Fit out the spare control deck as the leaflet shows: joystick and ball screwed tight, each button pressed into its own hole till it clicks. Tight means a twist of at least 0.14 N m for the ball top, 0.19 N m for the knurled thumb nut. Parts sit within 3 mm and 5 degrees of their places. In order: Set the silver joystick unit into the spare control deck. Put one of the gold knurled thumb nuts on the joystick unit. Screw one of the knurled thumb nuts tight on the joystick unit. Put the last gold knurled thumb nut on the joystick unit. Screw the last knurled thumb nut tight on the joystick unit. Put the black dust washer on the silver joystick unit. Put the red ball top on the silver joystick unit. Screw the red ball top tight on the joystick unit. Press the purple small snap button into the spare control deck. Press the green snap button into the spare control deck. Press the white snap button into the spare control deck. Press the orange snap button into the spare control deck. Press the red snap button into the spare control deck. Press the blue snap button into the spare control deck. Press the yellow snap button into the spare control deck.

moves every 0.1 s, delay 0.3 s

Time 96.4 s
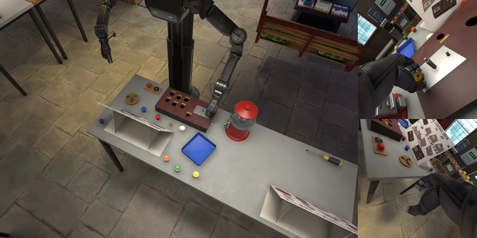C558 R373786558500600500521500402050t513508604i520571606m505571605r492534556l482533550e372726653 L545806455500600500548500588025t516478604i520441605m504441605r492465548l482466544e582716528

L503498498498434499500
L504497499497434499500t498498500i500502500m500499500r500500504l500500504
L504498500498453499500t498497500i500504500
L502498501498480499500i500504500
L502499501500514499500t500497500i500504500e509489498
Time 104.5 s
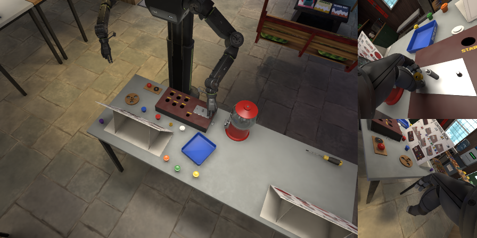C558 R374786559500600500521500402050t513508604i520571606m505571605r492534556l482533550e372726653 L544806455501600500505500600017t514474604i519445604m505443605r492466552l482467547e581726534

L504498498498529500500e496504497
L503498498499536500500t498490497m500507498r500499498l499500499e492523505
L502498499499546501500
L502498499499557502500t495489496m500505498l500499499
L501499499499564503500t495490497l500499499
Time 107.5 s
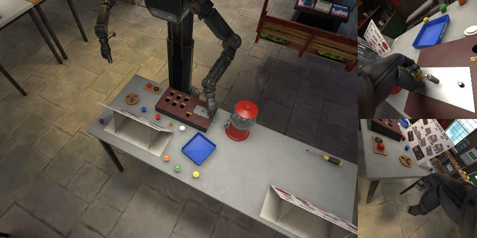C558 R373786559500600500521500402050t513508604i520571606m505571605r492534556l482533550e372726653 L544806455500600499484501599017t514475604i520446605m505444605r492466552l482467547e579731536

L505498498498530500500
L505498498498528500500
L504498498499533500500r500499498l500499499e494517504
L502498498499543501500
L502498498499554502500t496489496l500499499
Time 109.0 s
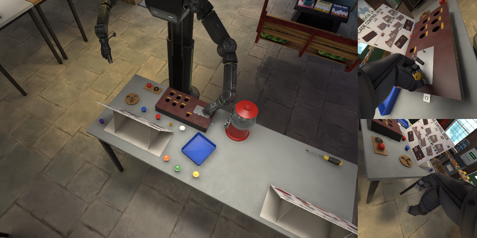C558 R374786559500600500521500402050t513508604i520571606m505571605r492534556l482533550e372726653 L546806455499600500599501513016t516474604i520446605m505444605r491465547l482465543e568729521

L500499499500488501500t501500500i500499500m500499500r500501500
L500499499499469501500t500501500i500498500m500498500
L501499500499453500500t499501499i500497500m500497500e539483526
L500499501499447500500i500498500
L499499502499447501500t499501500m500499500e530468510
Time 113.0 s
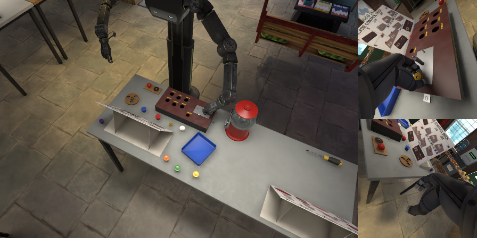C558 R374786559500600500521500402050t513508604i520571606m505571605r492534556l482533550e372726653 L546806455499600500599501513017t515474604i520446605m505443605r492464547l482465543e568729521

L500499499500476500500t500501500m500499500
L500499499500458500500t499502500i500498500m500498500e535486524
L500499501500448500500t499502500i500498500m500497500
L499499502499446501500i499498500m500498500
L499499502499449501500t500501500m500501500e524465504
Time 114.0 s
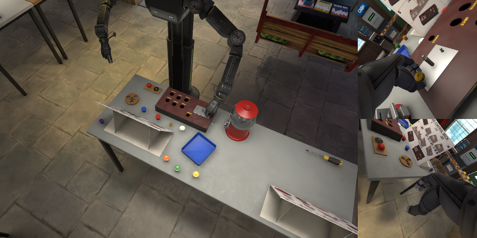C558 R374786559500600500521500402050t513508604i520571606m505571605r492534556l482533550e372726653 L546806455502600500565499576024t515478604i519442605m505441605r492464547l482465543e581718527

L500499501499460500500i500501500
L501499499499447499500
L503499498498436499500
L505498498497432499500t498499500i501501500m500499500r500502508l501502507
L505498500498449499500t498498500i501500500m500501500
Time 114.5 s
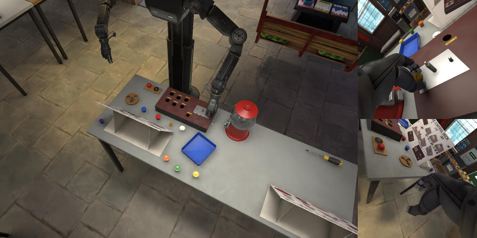C558 R374786559500600500521500402050t513508604i520571606m505571605r492534556l482533550e372726653 L544806456499600500530500596024t515478604i519442605m505441605r492464547l482465543e583719530

L504499501498473499500t499493498i500502499m500503499r500501505l500501504
L502499501499507499500t500488497i499505499m500506498r500499498l500499499
L502500501500536499500t501486496i499506499m500506498r500500497l500500498
L501500501500556499500t500489497i499504499m500504499l501500498e524456488
L501500502501565500500t500488496i499505499m500504499r500500498l500500498
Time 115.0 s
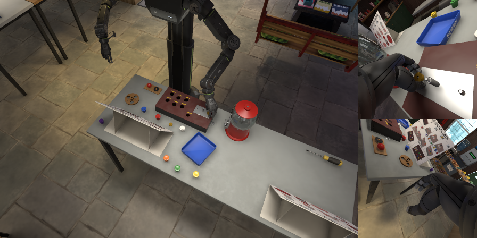C558 R373786559500600500521500402050t513508604i520571606m505571605r492534556l482533550e372726653 L545806455500600499461501592022t513477604i520443605m505441605r492466554l482467549e576735536

L502499501500557501500r500500498
L503498500499545501500i500505499m500507498r500500498l500500498
L505498499499534501500t500490497i500504499r500500498l500499498
L505498499499528500500
L504498498499526500500e497500496
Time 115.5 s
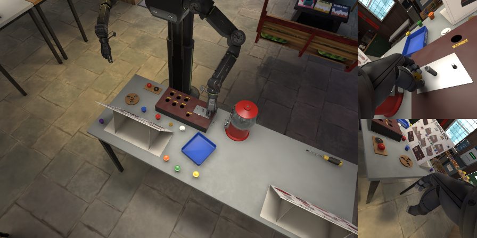C558 R374786559500600500521500402050t513508604i520571606m505571605r492534556l482533550e372726653 L544806456500600500522500598016t513473603i519446604m505442604r492466550l482467546e582721531

L503498498499532500500r500499499l500499499e495519505
L502498498499543501500
L502498499499554502500
L502499498499563503500t495489497m500505499r499499499l500500499
L501498499499560503500
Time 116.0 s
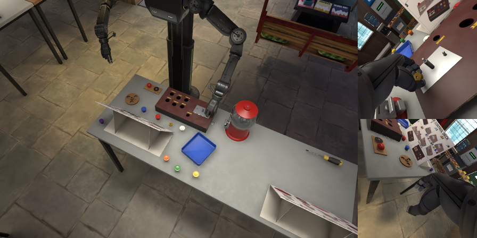C558 R373786559500600500521500402050t513508604i520571606m505571605r492534556l482533550e372726653 L545806456501600500560500580017t516474603i520446604m505444604r492466548l482465544e581716527

L499498499499543503500
L499498499500524502500
hold
Lt493489496r500499500
hold
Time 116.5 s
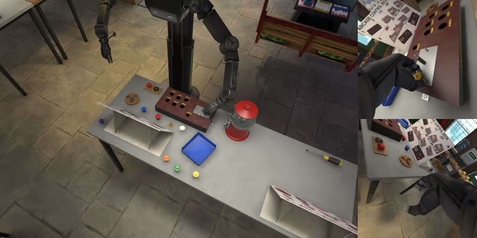C558 R373786559500600500521500402050t513508604i520571606m505571605r492534556l482533550e372726653 L546806455499600499598501521017t517474604i520445605m505444605r491465547l482465543e570728522

hold
L499499499500498500500t496493498i500502500m500503499
L500499499500492500500t500499500i500501500m500501500
L500499499500474500500t501500500i500499500m500499500
L500499500500456500500t500501500i500498500m500498500e537484525
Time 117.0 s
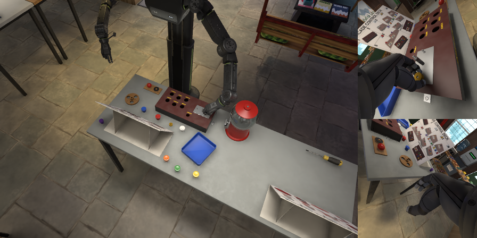C558 R374786559500600500521500402050t513508604i520571606m505571605r492534556l482533550e372726653 L546806455498600500599502513017t515475604i520446605m505444605r491464547l482465543e567729520

L500499501500447500500t499501500i500497500m500497500
L500499503500446501500
L499499503499450501500e523465503
L499499503499457502500
L498499503499465502500
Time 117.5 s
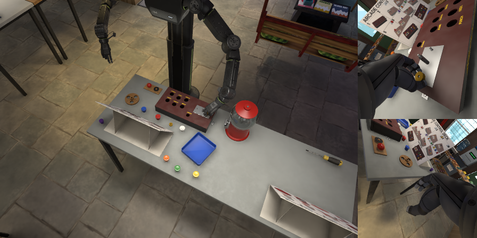C558 R373786559500600500521500402050t513508604i520571606m505571605r492534556l482533550e372726653 L546806454500600499589500546023t516478604i520443605m505442605r491464547l482465543e576725526

L497499503499471503500t501500499e506492503
L497499503499473503500
L499499502499472502500i500501500
L500499501499462500500
L501499499499449499500
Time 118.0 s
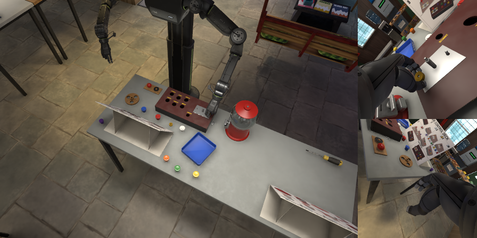C558 R373786559500600500521500402050t513508604i520571606m505571605r492534556l482533550e372726653 L545806455501600500551500586024t515478604i520442605m505441605r491464547l482465543e582715527

L502498498498437499500
L504498498498432499500t496501501m501499500r500502506l501502505
L504498499498447499500t496502501m501500500r500502508l501502508
L503498500498470499500t498497500i499502500m500502500l501501506
L502499501499504499500t500491498i499504499m500505499r500500501l500500501
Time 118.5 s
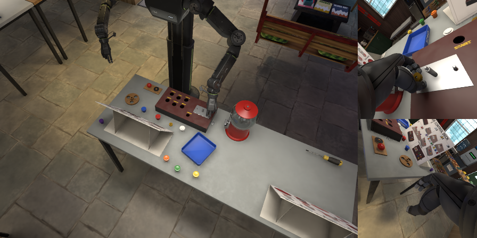C558 R373786559500600500521500402050t513508604i520571606m505571605r492534556l482533550e372726653 L544806455500600500501500600023t516478603i520443605m505441605r491464547l482465543e581725533

L501500501500534499500t500497500i500502500m500503500r500500501l500500501
L501500502501555500500t499502501m500504501e524458490
L501500502501565500500t499499500i500499500m500500501
L502499502500558501500t499493499i499502500m500503499r500500499l500500499
L503499501499546501500t500488497i499504499m500505498r500500497l500500498
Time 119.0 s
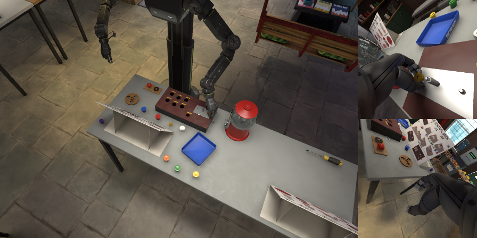C558 R373786559500600500521500402050t513508604i520571606m505571605r492534556l482533550e372726653 L545806455501600498471502596020t513477604i520445605m505443605r491466554l482467549e578733536

L505498500498535501500t500488496i499505498m500506497l501500498
L505498499498529500500t500488496i500506498m500509497r500500498l501500498
L505498498498526500500t499488496i500505499r500500498l501499498
L504498498499530500500t498489497r500500498e495514502
L503498498499540501500t496489497r500500498l500500498
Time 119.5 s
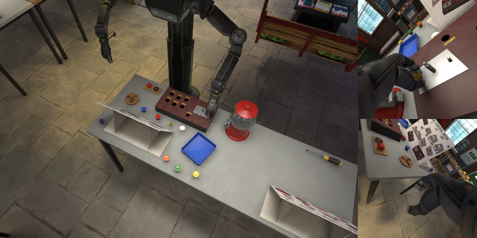C558 R374786559500600500521500402050t513508604i520571606m505571605r492534556l482533550e372726653 L544806456500600500540500591016t515474604i519447604m505443605r492466553l482467548e582717528

L502498499500552502500
L503498499499561502500t495488496m500507498r500500498l500500498
L502498499499562503500
L501498499499547503500
Lt494489496r500499498l500499499
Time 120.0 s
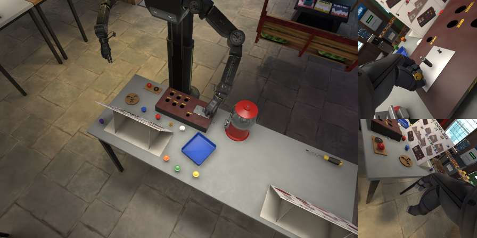C558 R373786559500600500521500402050t513508604i520571606m505571605r492534556l482533550e372726653 L545806455501600500576499565016t517474604i520447605m505444605r492466550l482467545e580721527

hold
hold
hold
hold
L500498499500498500500t496492498i499504499m500506498r500499500
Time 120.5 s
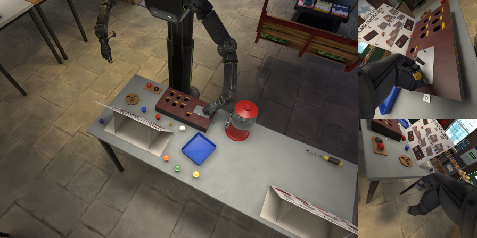C558 R373786559500600500521500402050t513508604i520571606m505571605r492534556l482533550e372726653 L546806455498600500599502514016t516474604i521446605m505444605r492465548l482466544e568729521

L500499499500492500500t499498500i500501500m500502500r500499500
L500499499500475500500t500501500i500499500m500499500r500501500
L501499499499457500500i500498500m500498500r500501500e536483524
L501499500499447500500t499501500i500498500m500497500
L500499501499445501500t499501500i500498500m500497500
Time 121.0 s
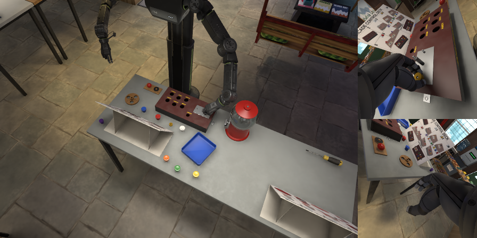C558 R373786559500600500521500402050t513508604i520571606m505571605r492534556l482533550e372726653 L546806455498600500599501515017t516475604i520447605m505444605r492464547l482466543e568729521

L499499502499449501500t500502500m500497500
L499499502499457502500m500497500
L498499503499465502500i499499499
L497499503499471503500m500499500
L497499502499473503500m500501500
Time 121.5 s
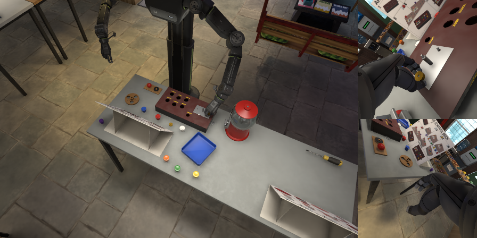C558 R374786559500600500521500402050t513508604i520571606m505571605r492534556l482533550e372726653 L546806455501600500572499569024t516478604i521442605m505440605r492465548l482466543e580720528

L498499501499473502500
L499499500499463501500
L501499499499449500500t500500499
L502499499499437499500
L504499498498432499500t497500500i500499501m500501500r500501506l500501505
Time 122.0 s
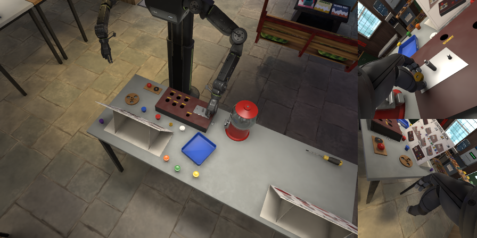C558 R374786559500600500521500402050t513508604i520571606m505571605r492534556l482533550e372726653 L545806456499600500538501592025t516478604i520442604m505439605r492465548l482466543e583716528

L504498499498447499500t497498501i500502501m500504500r500501508l500502507
L503498501498470499500
L502499502499504499500t499497500i500504500m500504500
L501499501500534499500t499501500i500505500m500504500
L501500501500555499500t500498500i499500500m500501500
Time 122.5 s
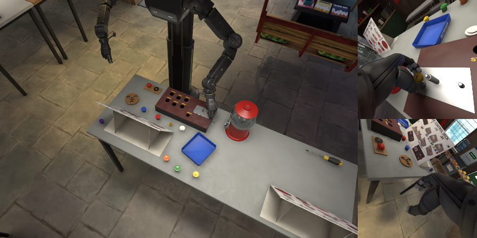C558 R373786559500600500521500402050t513508604i520571606m505571605r492534556l482533550e372726653 L545806455500600499468501595025t514478604i520441605m505441605r492467552l482467548e577732535

L500500502501564500500t500492498i499502499m500502499r500500499l501499499
L501500502500558501500t500486496i499504498m500505498r500500497l501500498
L503499501499546501500t499487496i499506498m500508497l501500498
L505499499498534501500m500509497l501500498
L505498498498528500500r500500498l501500498
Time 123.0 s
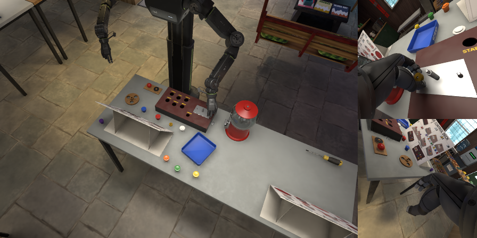C558 R373786559500600500521500402050t513508604i520571606m505571605r492534556l482533550e372726653 L544806455501600499504501600019t514476604i520445605m505443605r492466555l482467550e581725533

L505498498499525500500t497489497r500500498l500500498
L504498498499528500500r500500498l500500498
L503498498499538500500e492526507
L502498498499549501500t495489496i500504499r500500498l500500498
L502498498499559502500
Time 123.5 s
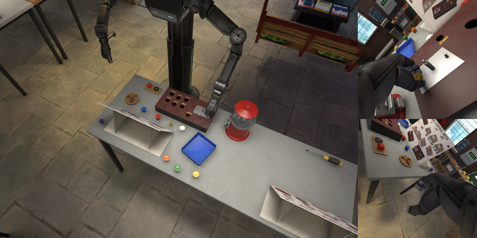C558 R373786559500600500521500402050t513508604i520571606m505571605r492534556l482533550e372726653 L545806456500600500552500585016t516474604i519447604m505444605r492467552l483467547e582715526

L502499499499563503500
L500498499499550503500t494489496m500507498r500499499l500499499
L499498500500532503500
hold
Lt494488496r499499499l500499499
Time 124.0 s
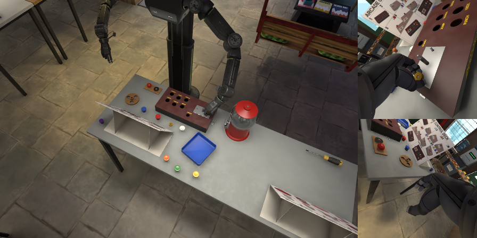C558 R373786559500600500521500402050t513508604i520571606m505571605r492534556l482533550e372726653 L546806455501600500592499539017t516474604i520445605m505444605r492467549l482467544e575726525

hold
hold
Lt496491497i499503499m500506497r500499499
Lt499496499i500501500m500502499r501500500
Lt501500500i500499500m500499500r500500501
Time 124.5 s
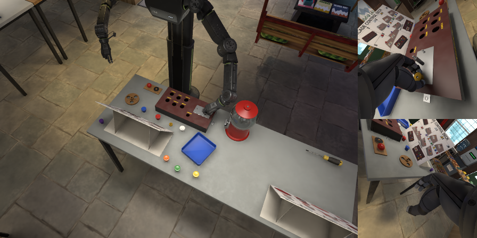C558 R374786559500600500521500402050t513508604i520571606m505571605r492534556l482533550e372726653 L546806455498600500599502513017t514475604i520446604m506444605r492465548l482466543e568729520

Lt500501500i500498500r500501501
Lt499501500i500498500m500498500
L500499500t499502500i500498500m500497500
Lt499502500i500497500m500496500
Lt499502499
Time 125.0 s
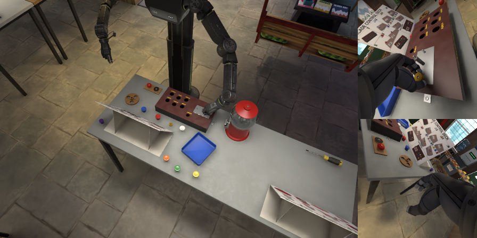C558 R373786559500600500521500402050t513508604i520571606m505571605r492534556l482533550e372726653 L546806455499600500599501513021t515477604i520445605m506443605r492465548l482465543e567729520

hold
Lt499501500i500499500r500500501l500500501
L500499501500498500500t499502500i500498500r500501502l501502502
L501499501500482500500t499502501r500500505l500501504
L501499501500462500500i500498501r500500504l500501503e535485523
L501499502499447500500r500500503
L500498503499441500500r500500503l500500504
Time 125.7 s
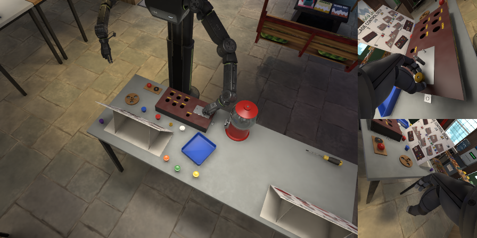C558 R373786559500600500521500402050t513508604i520571606m505571605r492534556l482533550e372726653 L545806455498600500599502513028t513481604i520441605m506439605r492466549l482466544e567729520

L498498504499452502500t500495500i499505500m500505500
L497498502499472503500i499506500
L497498501499490503500t500495500i500506500m500505500
L499499501499501501500t500496500i500506500m500505500
L500499502499510500500t500501500i500506500m500505500
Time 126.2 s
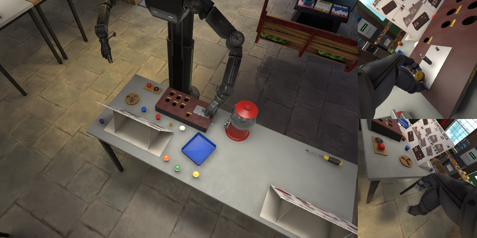C558 R374786559500600500521500402050t513508604i520571606m505571605r492534556l482533550e372726653 L546806455501600500575500566029t513481605i520440606m506440605r492466555l482467550e580720528

L501499502500518500500t500499500i500502500m500501500
L501500502500525500500t501486496i499507497m499506497r500500499l501500498
L500500502500529500500t502474490i498513494m499511494r500500497
L500499501500530500500t503469486i497517493m499515493
L500499501500530500500l500500498
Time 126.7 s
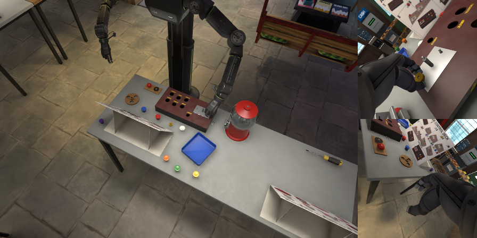C558 R373786559500600500521500402050t513508604i520571606m505571605r492534556l482533550e372726653 L545806455499600499574502567021t513479605i520446606m506445606r492466555l482467550e581720528

L500498501500530500500i497517494r500500498l500500498
L499499501500530500500i497518493m500515493r500500498
L499499501500525501500r500500498l500500498
hold
L499498502500508500500r500500498l500499498
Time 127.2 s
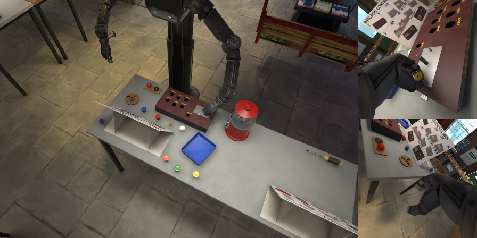C558 R374786559500600500521500402050t513508604i520571606m505571605r492534556l482533550e372726653 L546806455499600499594501534016t513474604i520446605m505446605r492466552l482467547e574727525

hold
hold
Li497516494r500499498l500499498
Lt503472488m499514494l500500499
Lt502486496i499508498m499507498r500500499
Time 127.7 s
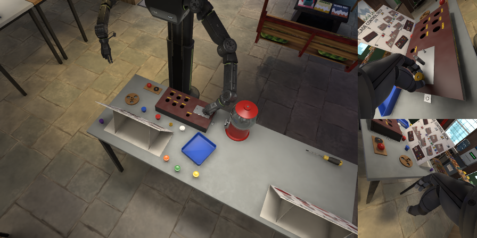C558 R374786558500600500521500402050t513508604i520571606m505571605r492534556l482533550e372726653 L546806455498600500599502513016t513475604i520447605m506446605r492466549l482466545e568729521

Lt501500500i501500500m500500501r500501501l500500501
Lt500501500i500499500m500499500l500500501
L500499501t500501500i499498500m501498500
Lt500501500i499498500m500498499
Lt501502500i500497500m500497500
Lt501505500i500495500m500495500r500500502l501501502
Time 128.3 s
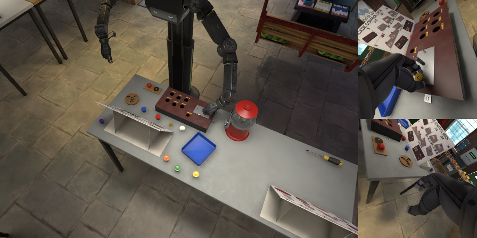C558 R374786559500600500521500402050t513508604i520571606m505571605r492534556l482533550e372726653 L545806455498600500599502513020t512478604i521446605m506444606r492466549l482465544e568729521

Li500495500m500496500r500499504l500501503
Lt500502500m499498500r500500504l500500503
Ll500500502
L501500501500487500500r499500502
L501500501500467500500r499500502l500501502e530488520
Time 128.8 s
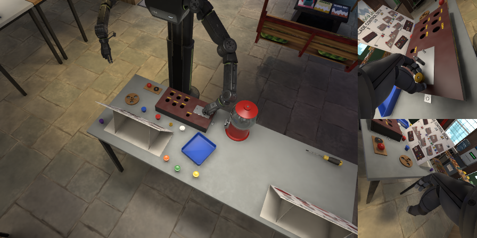C558 R373786559500600500521500402050t513508604i520571606m505571605r492534556l482533550e372726653 L545806455498600500599502513031t513483605i520440605m506439605r492466552l482466547e568729520

L501499501500451500500r500500502
L500499502500442500500
L499499503499447501500t500495500i500505500m500504500
Lm500505500
L497499502498485503500t500495500i500506500m500505500
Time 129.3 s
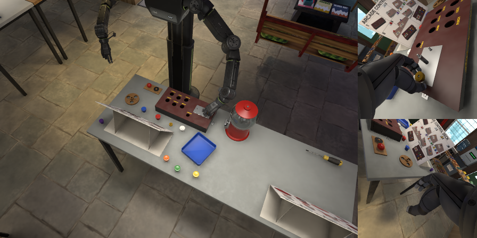C558 R373786559500600500521500402050t513508604i520571606m505571605r492534556l482533550e372726653 L546806454500600500590500543031t513482605i520439605m505439605r492467555l482467549e574726525

L498499502499499502500t500495500i499500500m500505500
L500499502500508501500m500505500
L500500501500516500500t500501500m500505500
L500500501500523500500t501491497i500507499m500505498
L499500501500527500500t502479492i499513496m500510495r500500498l501500498
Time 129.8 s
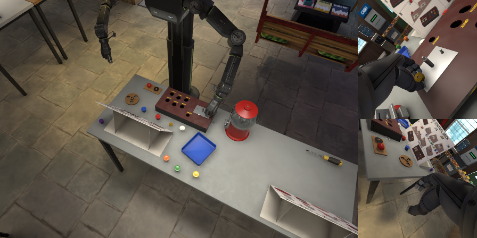C558 R373786559500600500521500402050t513508604i520571606m505571605r492534556l482533550e372726653 L545806455499600499569502572021t512478605i520443606m505445605r492467555l482467550e581719528

L500499501500530501500t503468486i498517494m500514492
L500499501500530501500r500500497
L499498501500530501500i498515495m499515493l501500498
L499499501500530500500r500500498
L499499501500527500500t502476490i498512496m499512495r500500498l500500498
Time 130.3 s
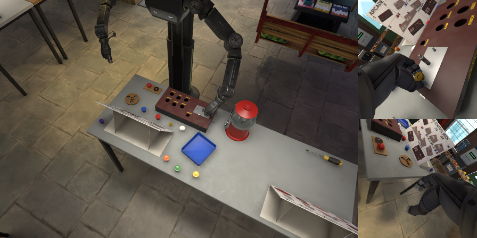C558 R374786559500600500521500402050t513508604i520571606m505571605r492534556l482533550e372726653 L546806455499600499588501547016t513475604i520446605m506446605r492467553l482467548e577725527

L499499501500519500500r500500498l500500498
Lt502473488i497514495m500513494r500500498
Lt502470486i497515494m500514493r500500498l500499498
hold
Lr499499499
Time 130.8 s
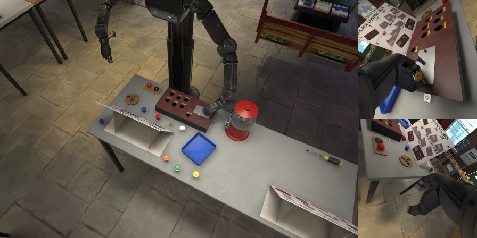C558 R374786559500600500521500402050t513508604i520571606m505571605r492534556l482533550e372726653 L546806455498600500599502515016t513475604i520446605m504447605r492467550l482467545e568729521

Lt502472487i499515495m500513494r499499499l500499499
Lt501483494i499508497m500508497
Lt500497500i499501500m500501500r501501500l500501500
Lt500501500i499499500m500499500l500501501
Lt500501500i500498500m500498500
Lt500501500i500498500m500498500
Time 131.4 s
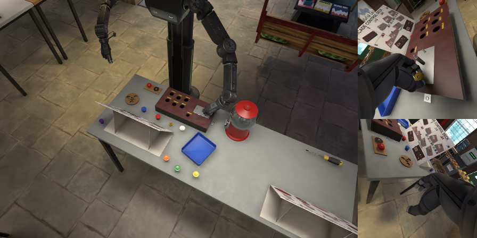C558 R374786559500600500521500402050t513508604i520571606m505571605r492534556l482533550e372726653 L546806455498600500599502513016t513475604i520446605m504447605r491466548l482465543e567729520

L500499501t500501500i500497500m500497500
Lt500503499m500497500
hold
hold
Lt500501500m501499500r499500503l500500501
Lt500500501m502499500r499499507l500501506
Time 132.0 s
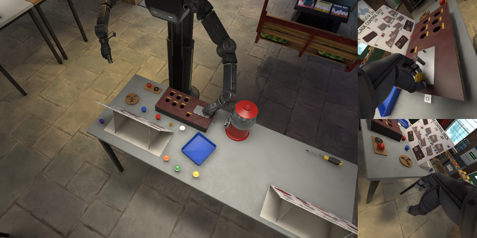C558 R373786559500600500521500402050t513508604i520571606m505571605r492534556l482533550e372726653 L545806455498600500599502513024t513480604i519442605m504443605r493467548l482466544e567729520

L500499502499497500500t500496500i500502500m501502500r499499506
L501500501499488500500t500499500i500499500m501499500r500500502l500500502e514495508
L501500501500469500500r500500501l501500501
L501500501500453500500r500500501
L501499502500446500500
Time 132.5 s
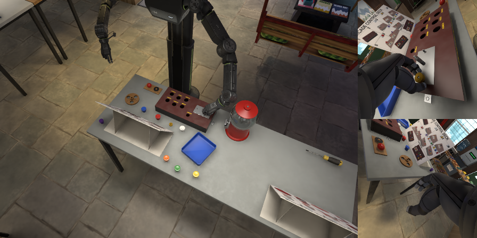C558 R373786559500600500521500402050t513508604i520571606m505571605r492534556l482533550e372726653 L545806455498600500599502513026t513481604i519442605m505442605r492467554l482467549e567729520

L500499503499445500500l500500501
L499499502499451501500e519464499
L498499502498460502500i500499500
L498499502499468503500
L498499503499473503500i501498501e506496506
